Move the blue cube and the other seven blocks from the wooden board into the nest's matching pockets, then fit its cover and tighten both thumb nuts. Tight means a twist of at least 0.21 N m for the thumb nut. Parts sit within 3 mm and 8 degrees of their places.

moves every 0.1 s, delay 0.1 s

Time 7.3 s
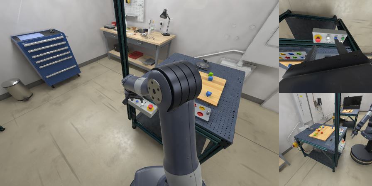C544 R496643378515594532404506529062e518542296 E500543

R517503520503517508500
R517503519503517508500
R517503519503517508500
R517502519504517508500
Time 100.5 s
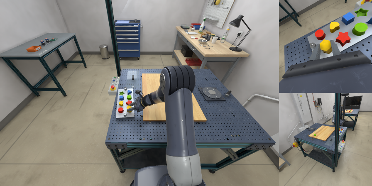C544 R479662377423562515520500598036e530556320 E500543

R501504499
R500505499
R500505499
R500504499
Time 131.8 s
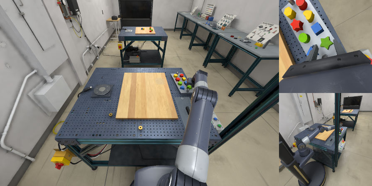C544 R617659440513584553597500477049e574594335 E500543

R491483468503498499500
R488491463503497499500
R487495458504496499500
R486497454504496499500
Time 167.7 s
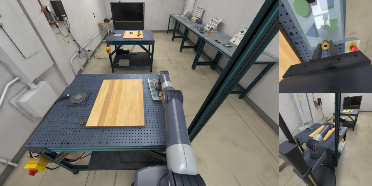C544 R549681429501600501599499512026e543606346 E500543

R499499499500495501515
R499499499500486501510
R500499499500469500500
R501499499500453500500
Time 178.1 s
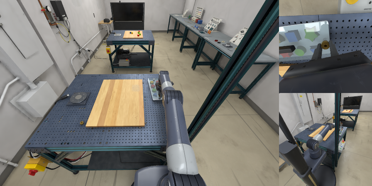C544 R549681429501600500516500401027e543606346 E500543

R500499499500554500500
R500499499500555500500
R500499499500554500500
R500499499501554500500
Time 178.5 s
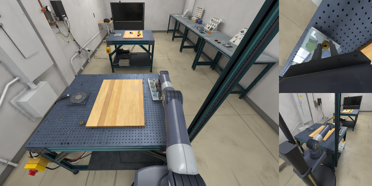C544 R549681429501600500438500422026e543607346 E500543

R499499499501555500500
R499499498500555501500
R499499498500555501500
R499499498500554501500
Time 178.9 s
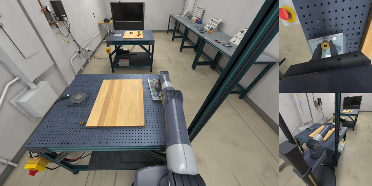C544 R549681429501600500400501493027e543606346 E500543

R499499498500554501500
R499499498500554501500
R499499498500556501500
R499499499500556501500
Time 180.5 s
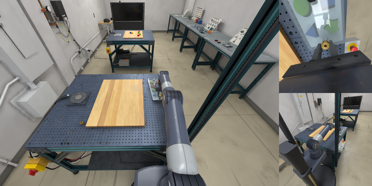C544 R549682429501600500599499512026e543607346 E500543

hold
R499499499501494500515
R499499499501486500509
R500499499500471500500
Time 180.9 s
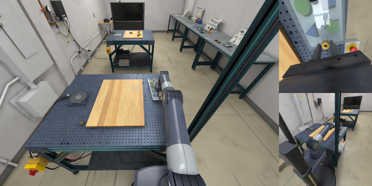C544 R548682429501600501598499518034e543606346 E500543

R501499499500456500500
R501499499500450500500
R500499499500449500500
R500500499500450500500
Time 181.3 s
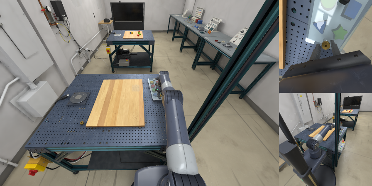C544 R548681429500600500568499574035e543606346 E500543

R500499499500449500500
R501499499500450500500
R501499499500450500500
R500500499500449500500
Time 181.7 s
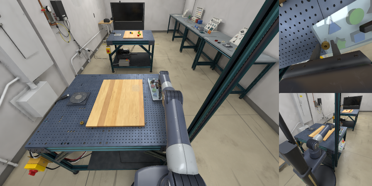C544 R548682429500600500498500600035e543607346 E500543

R500499498500449500500
R500499498500448500500
R501499499500449500500
R500499499500449500500
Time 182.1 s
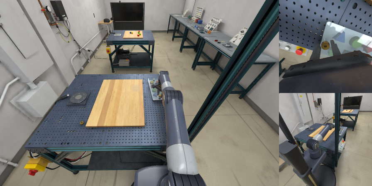C544 R548682429500600500428500570035e543606346 E500543

R500499499500450500500
R500499499500450500500
R501500499500450500500
R501499499500450500500
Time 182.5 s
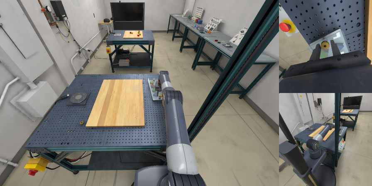C544 R548682429500600500400500500035e543607346 E500543

R500499499500454500483
hold
R500499498500503500500
R500499498500527500500
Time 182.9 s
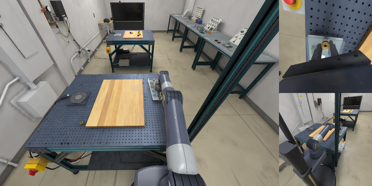C544 R548682429501600500412501453027e543607346 E500543

R500499498500542500500
R499499498500548500500
R499499498500550500500
R499499498500550500500
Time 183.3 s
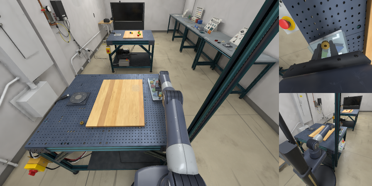C544 R549682429501600500401501512027e543607346 E500543

R499499498500551500500
R499499498500550500500
R499499498500547501500
R499499498500530501500
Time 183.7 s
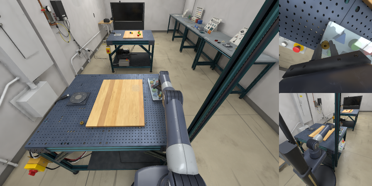C544 R549682429501600500435500576027e543606346 E500543

R499499498500511500500
hold
hold
R499499499500504501500
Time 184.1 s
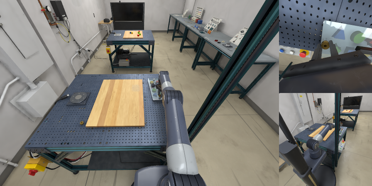C544 R549682429501600500449500586027e543606346 E500543

R499499499500508501500
R499499499500515500500
R499499499500522500500
R499499499500525500500
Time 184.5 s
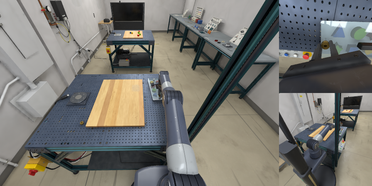C544 R549682429501600500463500593027e543607346 E500543

R499499499500526501500
R499499499500526501500
R499499499500526500500
R499499499500527500500
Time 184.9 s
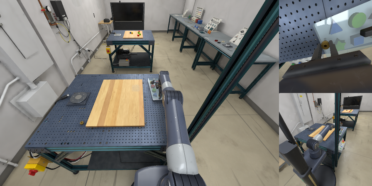C544 R549682429500600500501500600027e543607346 E500543

R499499499501526500500
R500499499501519500500
R501499498500512500500
R501499498500509500500
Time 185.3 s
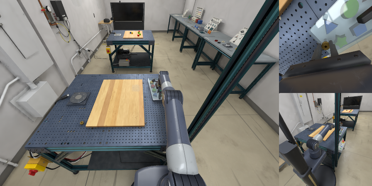C544 R548682429501600501532499595027e543606346 E500543

R501499498500509500500
R501499498500509500500
R501499498500509500500
R501499498499509500500
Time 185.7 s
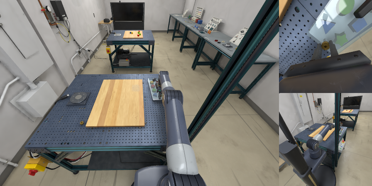C544 R548682429501600501544499590027e543606346 E500543

R501499498499509500500
R500499499500499500500
R500499499501495500500
hold
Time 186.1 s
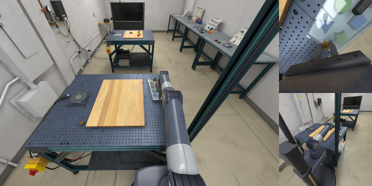C544 R548682429501600500548499588027e543607346 E500543

hold
hold
R500499499500506500500
R500499499500512500500
R500499499500510500500
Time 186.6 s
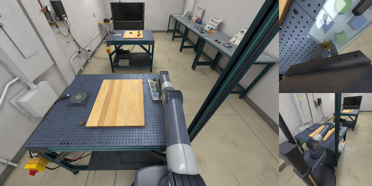C544 R548682429501600501550499587027e543606346 E500543

hold
hold
R501499498500504500500
R501499498500507500500
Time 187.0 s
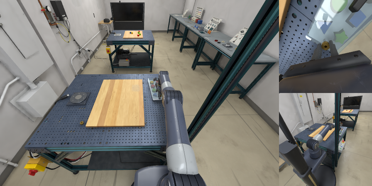C544 R548682429501600501557499582027e543606346 E500543

R500499498500506500500
hold
R500499499
hold
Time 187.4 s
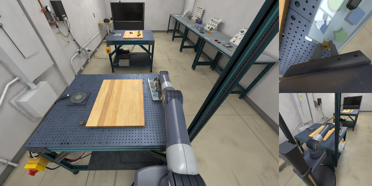C544 R548682429501600501562499579027e543606346 E500543

hold
R500499499500500500517
hold
hold
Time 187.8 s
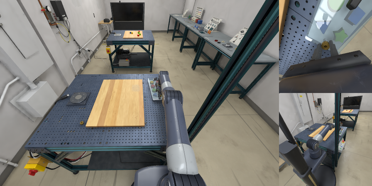C544 R548682429501600501562499578028e543606346 E500543

hold
R500498498
R500490498
R499480498500499500506
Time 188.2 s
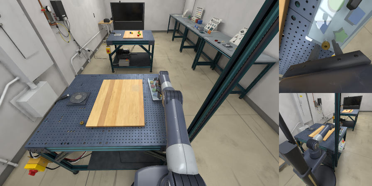C544 R548682429501600500562499578044e543606346 E500543

R492472495501493500500
R483470489500485500500
R471474483500474500500
R462485478500464500500
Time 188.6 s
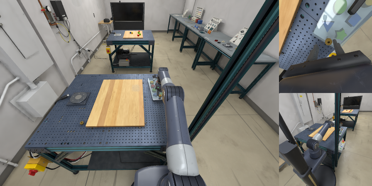C544 R544671427501600501553499585050e540595344 E500543

R458491475500456501500
R458495475500452501500
R458497476500449500500
R460497476500448500500
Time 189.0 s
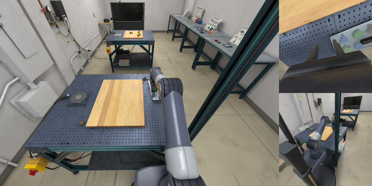C544 R527667417500600501492499600050e532580337 E500543

R463497477500449500500
R463496478500449500500
R463497479500449500500
R462497478500449500500
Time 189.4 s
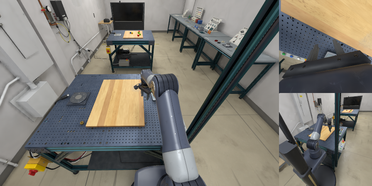C544 R509666408500600501423499564050e523572332 E500543

R462497477500449500500
R461497475500448500500
R459497475500450500500
R458497475500453500500
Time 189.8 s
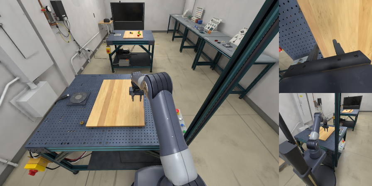C544 R492665398500600501400500491050e515567327 E500543

R461497477500461500500
R466497479500469500500
R474498484500479500500
R482498488500487501500
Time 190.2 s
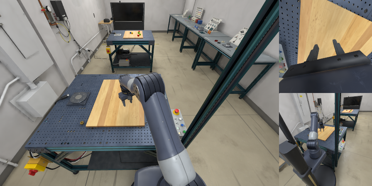C544 R475664389500600501423500436050e507565322 E500543

R492498493500494501500
hold
hold
R501499500
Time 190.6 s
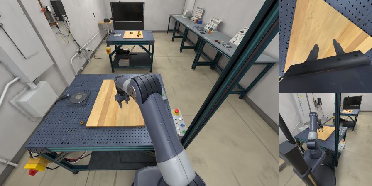C544 R470664385499600501432500427050e504565320 E500543

B500501500
B500508500
B499521501
B498536502
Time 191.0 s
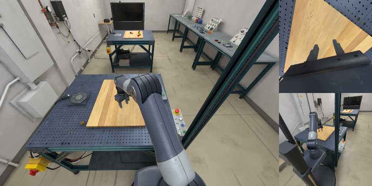C544 R469664386499600500431500427050e504565320 E500543

B497548502
B496554502
B496556503
B497555503
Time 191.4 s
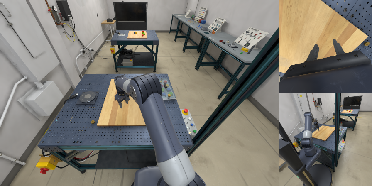C544 R470664386499600500431500427050e508565320 E500543

B497548502
B497537501
B498524501
hold
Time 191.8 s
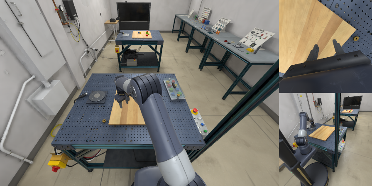C544 R470664386499600500431500427050e507565320 E500543

hold
hold
hold
hold
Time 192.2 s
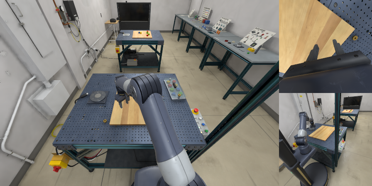C544 R470664386499600500431500427050e504565320 E500543

R493500496500499500500
R484502492500498500500
R475503488500496500500
R468504485500494500500
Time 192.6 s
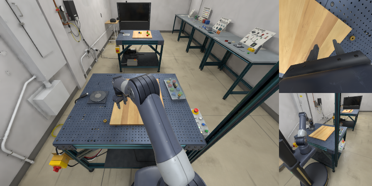C544 R465665384499600500433500426050e502565320 E500543

R462505482500492500500
R458506481500491500500
R456507480500490500500
R457509480500489500500
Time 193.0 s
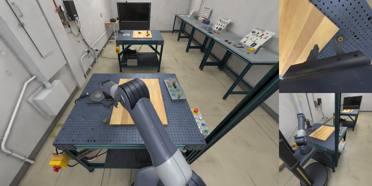C544 R447667377500600500443500418050e494569317 E500543

R459515481500489500500
R464521484500490500500
R475527488500492500500
R487529493500494501500
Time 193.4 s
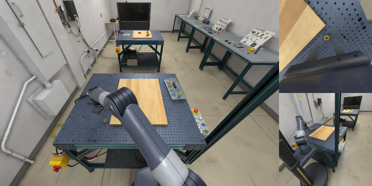C544 R430675370501600500456500410050e483577315 E500543

R495526497500496501500
R499519499
R501510499501499500500
R501503499
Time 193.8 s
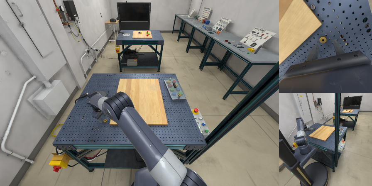C544 R428686369501600500461500408050e479585316 E500543

hold
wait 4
R502498500
hold
hold
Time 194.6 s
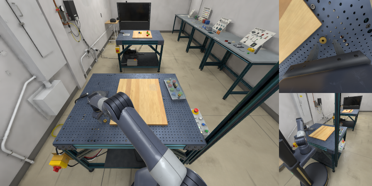C544 R428686369501600501461501408050e479585316 E500543

hold
R504508501499500501500
R506517502
R505520502
R503517501
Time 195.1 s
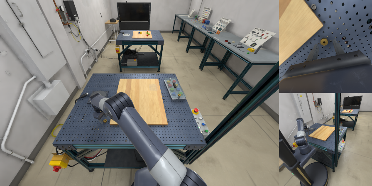C544 R429690369500600499461500408050e479587318 E500543

R502510500
hold
hold
R501499499500500500460
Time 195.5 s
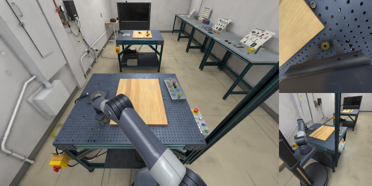C544 R430695370500600500461500408050e479590319 E500543

R501499499500500500460
R501499499501500500460
R501498499501500500463
hold
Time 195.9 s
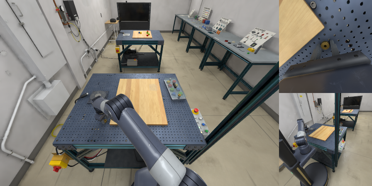C544 R430695370500600500461500408028e479590319 E500543

hold
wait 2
R501489500
R501477500
R501464499500497500500
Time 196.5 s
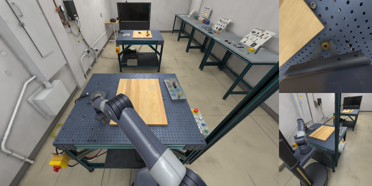C544 R430693370500600500461500408027e479589318 E500543

R503458499499495500500
R511455500500492500500
R523457502500490500500
R538470503500488500500
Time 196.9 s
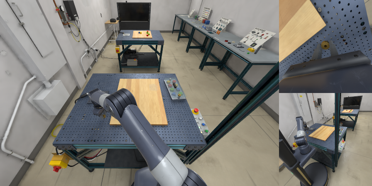C544 R432676370500600500468500405027e483578315 E500543

R549483503500487500500
R553492503500486500500
R554496504500485500500
R555498504500484500500
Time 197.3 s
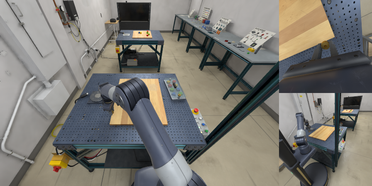C544 R451667371499600500488500401027e495565314 E500543

R556498504500483500500
R555497504500482500500
R554497504500482499500
R554498504501482499500
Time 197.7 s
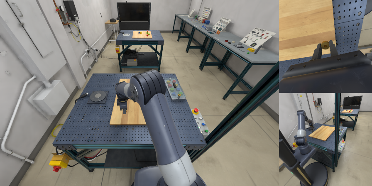C544 R475667373499600500513500401027e507558314 E500543

R556498504501482500500
R555497504500482500500
R554498503500482500500
R554498504500482500500
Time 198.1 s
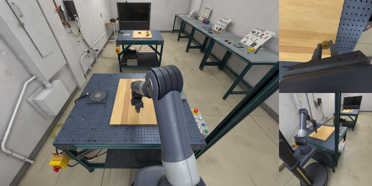C544 R499666375499600500540500408027e519553314 E500543

R554498504500482500500
R555497504501483499500
R555498503501484499500
R555498503500484500500
